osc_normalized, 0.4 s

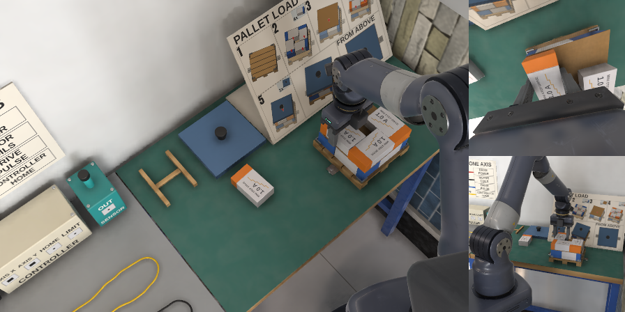R 511 102 87, -1 -1 -100, 51 -86 0, 53. Camera -82 361 1108, 49 -1 -87, -14 -99 -7

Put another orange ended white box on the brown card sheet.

[0.000, 0.000, -0.015, -0.002, 0.005, 0.000, 0.22]
